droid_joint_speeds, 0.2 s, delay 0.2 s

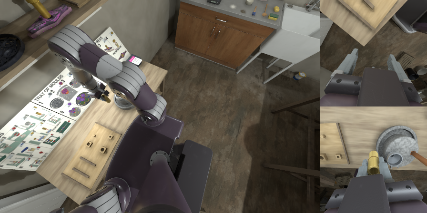R joints 2 28 26 98 1 28 -11, 444 -200 244, 0 1 -100, 15 -99 0, 29. L joints 47 29 32 108 1 11 -110, 277 423 183, 0 0 -100, -88 -47 0, 80. Torso joints 860. Base. Camera -35 -50 910, 14 -33 -93, -92 -39 0

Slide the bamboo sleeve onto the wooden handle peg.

[0.57, -0.13, -0.13, -0.02, 0.07, 0.29, -0.69, 1.00, 0.00, 0.00, 0.00, 0.00, 0.00, 0.00, 0.00, 0.15, 0.000, 0.000, 0.000, 0.00]
